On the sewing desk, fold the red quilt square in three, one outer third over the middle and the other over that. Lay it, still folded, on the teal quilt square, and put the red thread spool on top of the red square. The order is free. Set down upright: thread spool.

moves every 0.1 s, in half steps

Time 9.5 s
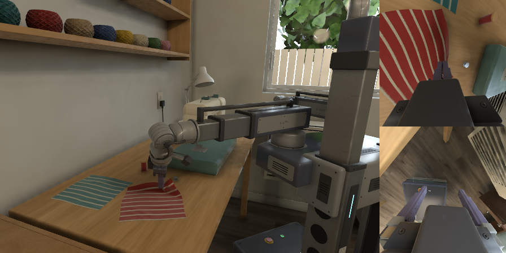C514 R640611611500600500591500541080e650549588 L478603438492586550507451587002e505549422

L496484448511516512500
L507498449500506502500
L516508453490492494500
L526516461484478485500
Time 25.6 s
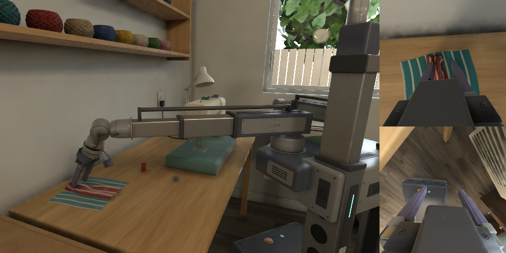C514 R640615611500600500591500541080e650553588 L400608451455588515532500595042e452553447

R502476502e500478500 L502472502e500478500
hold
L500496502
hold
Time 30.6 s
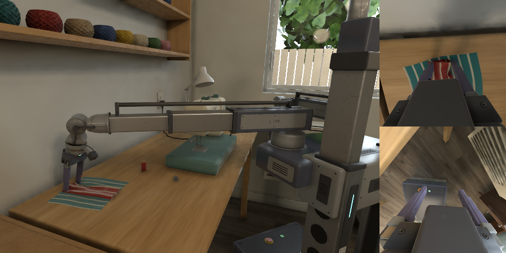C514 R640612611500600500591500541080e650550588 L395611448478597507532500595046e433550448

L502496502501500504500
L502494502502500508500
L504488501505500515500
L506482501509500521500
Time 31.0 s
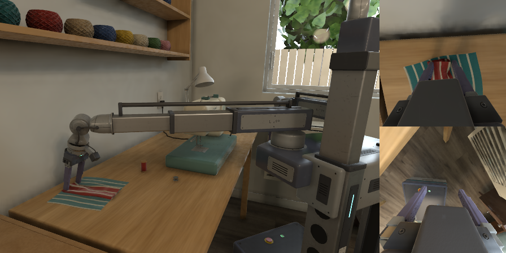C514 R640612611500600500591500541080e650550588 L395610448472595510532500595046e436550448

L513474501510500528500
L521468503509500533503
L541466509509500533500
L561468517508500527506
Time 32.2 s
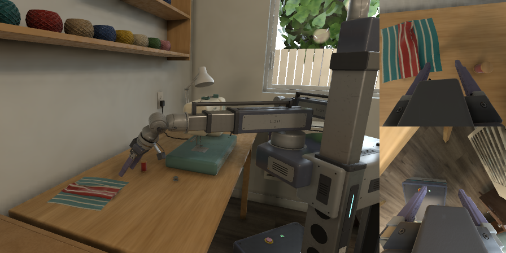C514 R640612611500600500591500541080e650550588 L444601463446582518533501594062e499550457

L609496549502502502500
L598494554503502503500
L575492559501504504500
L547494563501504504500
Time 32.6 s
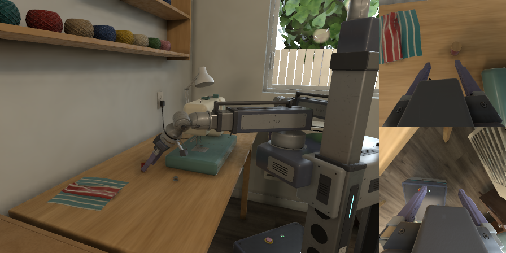C514 R640612611500600500591500541080e650550588 L462600474445581520535500594062e520550465

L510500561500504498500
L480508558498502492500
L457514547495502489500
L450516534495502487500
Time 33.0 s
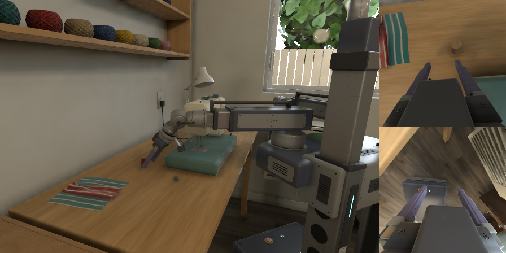C514 R640612611500600500591500541080e650550588 L458602484449584519536501593062e516550474

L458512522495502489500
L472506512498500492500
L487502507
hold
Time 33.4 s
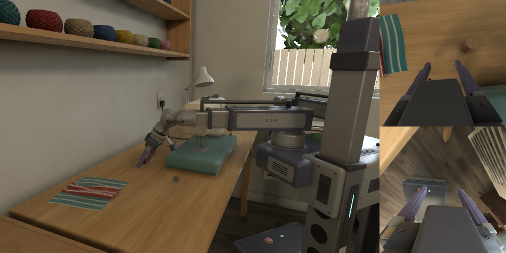C514 R640612611500600500591500541080e650550588 L453604486453587518536500593062e507550477

hold
hold
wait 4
L502498502500504500500
L503498503500508500500
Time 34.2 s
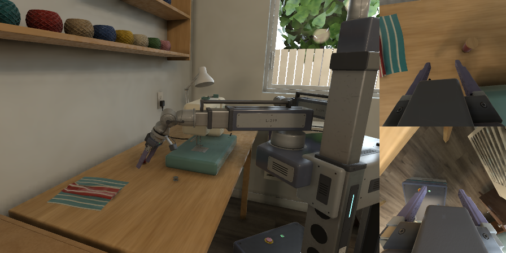C514 R640612611500600500591500541080e650550588 L453604486454587519538500593062e507550477

L504498509502516502500
L505496515502524502500
L508494519505534503500
L509492523505540503500
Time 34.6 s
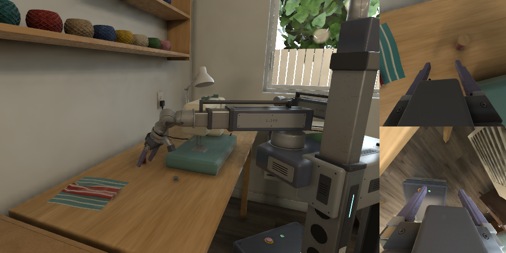C514 R640612611500600500591500541080e650550588 L454603489457586529554499584062e506550474

L512488524506544507500
L512486526506544509500
L510486528506542509500
L503488532506538507500
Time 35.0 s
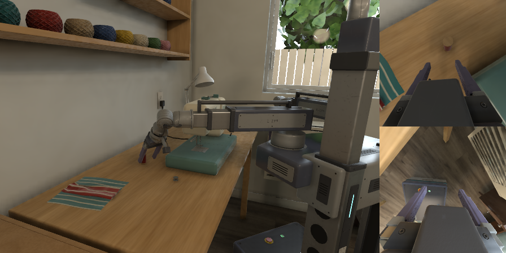C514 R640612611500600500591500541080e650550588 L456601495463582544576499565062e504550471

L491496543500530502500
L481506551493522497500
L473512555488512494500
L470512550490506494500
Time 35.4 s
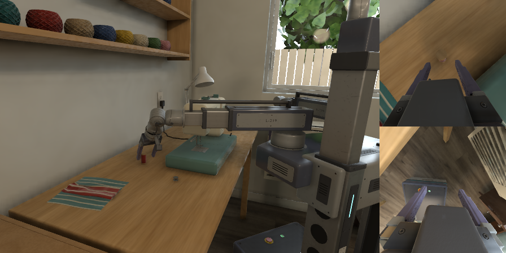C514 R640612611500600500591500541080e650550588 L452603504471585545584500555062e496550476

L476508538493502495500
L485506526495500497500
L495502513
hold
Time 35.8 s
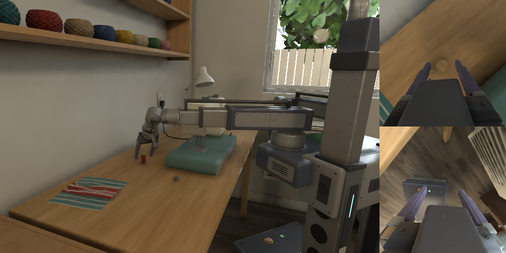C514 R640612611500600500591500541080e650550588 L449604509473587542584500554062e491550483

L500498500500500500500
hold
hold
L502498500500500500495
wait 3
L500498500500500500495
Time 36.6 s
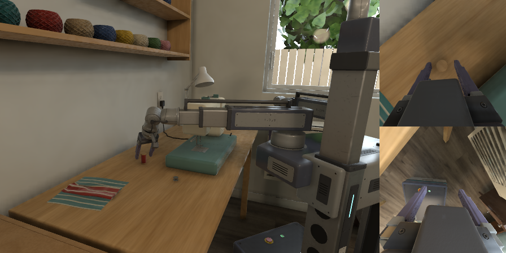C514 R640612611500600500591500541080e650550588 L449604509473587542584500554057e491550482

hold
L500498502500500500495
hold
L500498502500500500495
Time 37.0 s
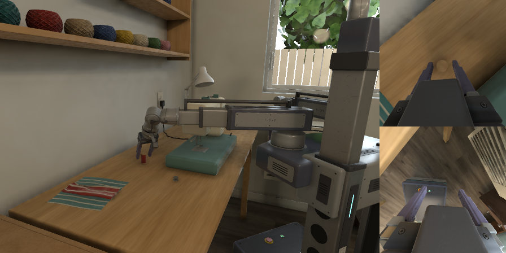C514 R640612611500600500591500541080e650550588 L449604509473587542584500554049e491550483

hold
L502498500500500500495
hold
L502498500500500500495
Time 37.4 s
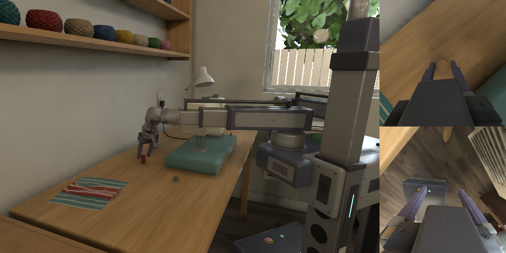C514 R640612611500600500591500541080e650550588 L449604509473587542584500554038e491550482

hold
L500498500500500500495
hold
L500498502500500502495
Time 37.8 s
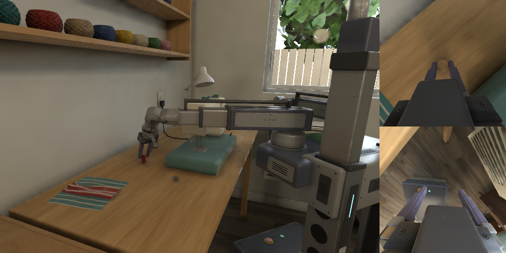C514 R640612611500600500591500541080e650550588 L449604508473587542584500554028e491550482

hold
hold
L500498500500500500500
L500498500500500500495
L500494500502500502500
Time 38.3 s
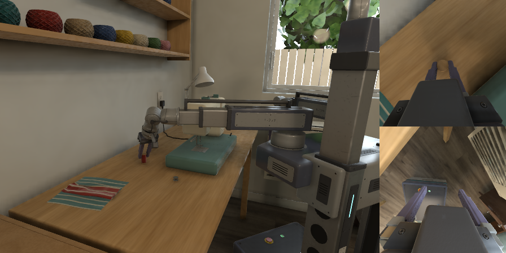C514 R640612611500600500591500541080e650550588 L449604509473586542584500554026e491550482

L500488498508500506500
L499478496514500509500
L497472495519498512500
L493468489519496512500
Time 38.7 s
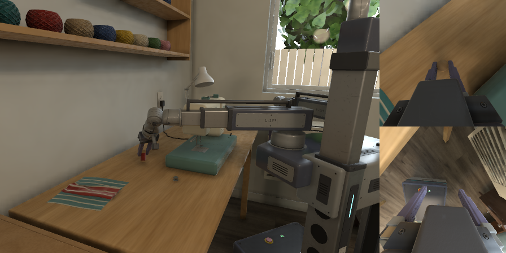C514 R640612611500600500591500541080e650550588 L448600508467580550584500555026e493550478

L487474478517490511500
L480484464509480504500
L472498449502472498500
L468508440497466495500
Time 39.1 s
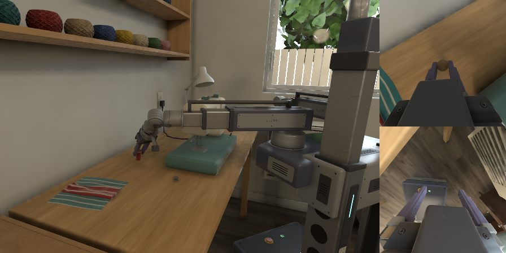C514 R640612611500600500591500541080e650550588 L444598500459577549575498566026e495550472

L466512432494462493500
L466512430492460494500
L465510428493460495500
L467506427495460495500
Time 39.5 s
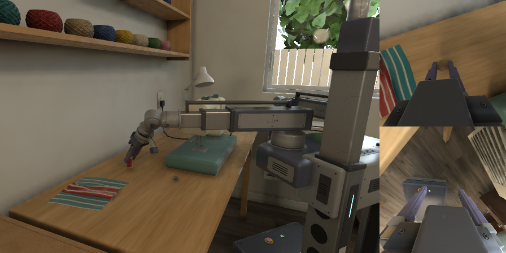C514 R640612611500600500591500541080e650550588 L437600486451581533555499584026e493550469

L467504425495460497500
L469502427496460499500
L469498427496460501500
L469494427497460505500
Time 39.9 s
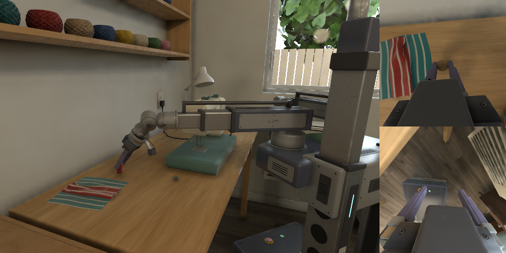C514 R640612611500600500591500541080e650550588 L430601471445582517530500595026e490550465

L469492425497460507500
L471490425497460507500
L473488424500460508500
L473484426500460510500
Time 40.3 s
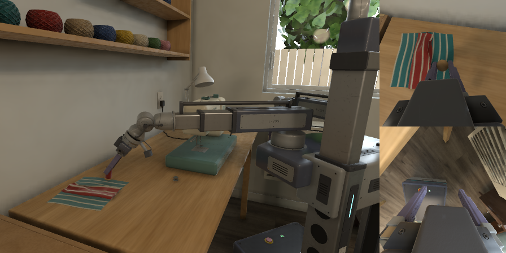C514 R640612611500600500591500541080e650550588 L424599456439579501503502600026e487550461

L474484428500462510500
L476486431500466510500
L481494441501472504500
L485508452503480493500
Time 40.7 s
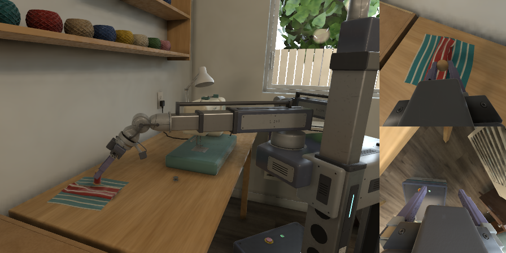C514 R640612611500600500591500541080e650550588 L419598443437576488481500598026e484550457

L489518468505486485500
L494524481504494483500
L496520491504498483500
L499514496503500487500
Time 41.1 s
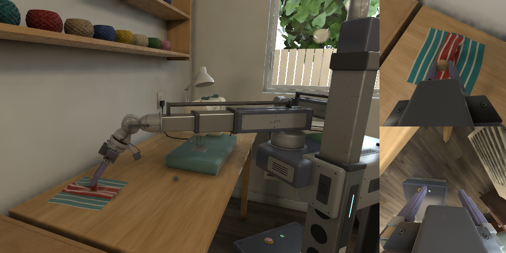C514 R640612611500600500591500541080e650550588 L418602439446584488477500597026e476550453

L500508500502500491500
hold
hold
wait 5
L502496502500500500524
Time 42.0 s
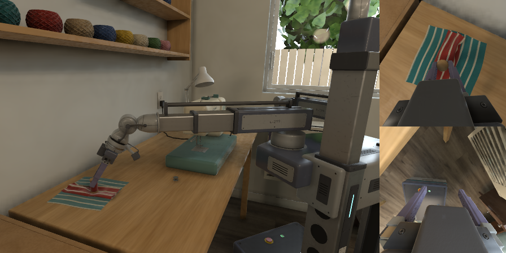C514 R640612611500600500591500541080e650550588 L418603439449585488477500597026e474550452

hold
hold
L500496502
hold
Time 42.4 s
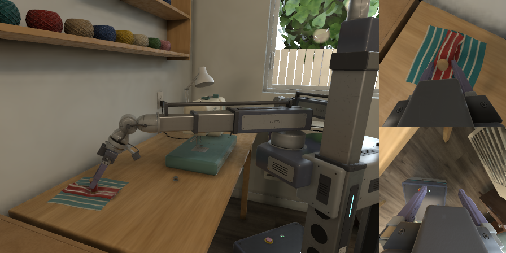C514 R640612611500600500591500541080e650550588 L418603439449585488477500597049e475550453

hold
hold
hold
L507496503500500502500
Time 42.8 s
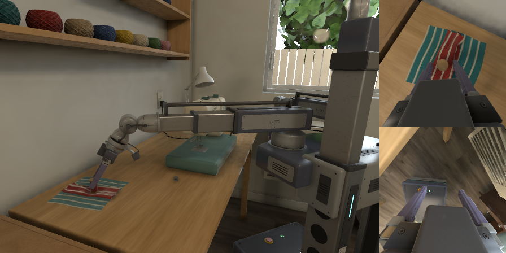C514 R640612611500600500591500541080e650550588 L418603439449585488477500597050e475550453

L515492505499500504500
L533486509498500509506
L552480513497500513500
L569474517496500517500
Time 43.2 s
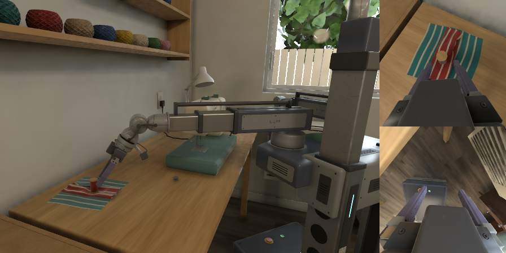C514 R640612611500600500591500541080e650550588 L425601441443581487477500597056e483550455

L576470518494500520500
L576468518495500522500
L572466519495500522500
L561470515496500517500
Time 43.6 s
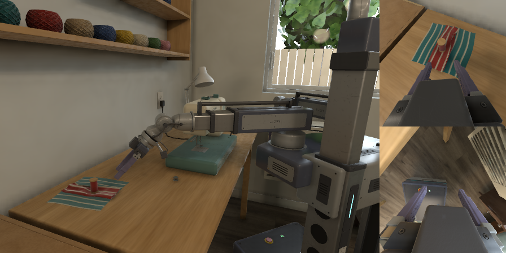C514 R640612611500600500591500541080e650550588 L440595444432572484477500597056e504550459

L544478513497500513500
L524486507
L509492504499500504500
L502496502
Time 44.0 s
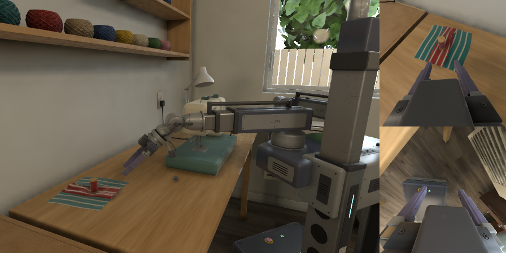C514 R640612611500600500591500541080e650550588 L444592445429568484477500597056e513550462

hold
hold
hold
L500498500500500500500
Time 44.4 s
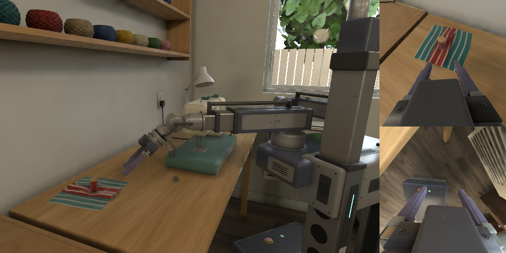C514 R640612611500600500591500541080e650550588 L444593445429568484477500597056e513550462

hold
hold
hold
hold
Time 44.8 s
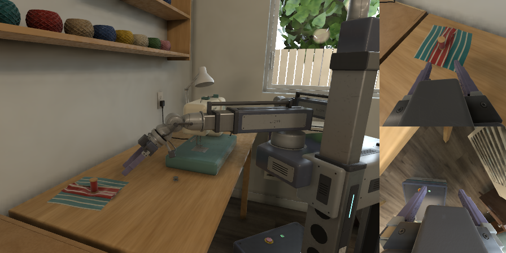C514 R640612611500600500591500541080e650550588 L444593445429568484477500597056e513550461

done
